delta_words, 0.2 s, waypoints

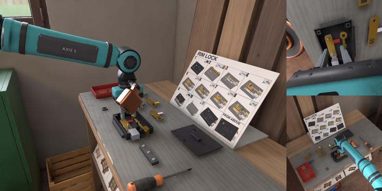R -59 406 720, 0 100 0, 90 0 43, 38. Camera 478, 0 41 91, 100 0 0

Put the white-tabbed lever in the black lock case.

R right 52 up 5 away 53 ccw 1 close 3
